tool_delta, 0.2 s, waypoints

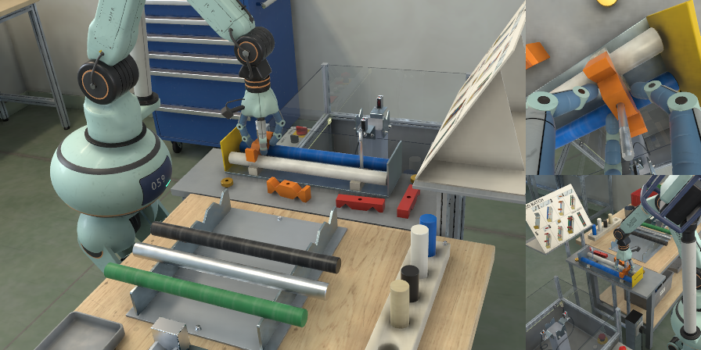R -77 719 1386, -3 100 2, -5 -2 100, 42, tips 0 -29 146, 26 15 147, -25 14 146. Base. Camera 1687, -5 50 86, 99 11 0

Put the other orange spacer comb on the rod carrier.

R502501481500500500502t500498500i501501500m498502500 B500500500
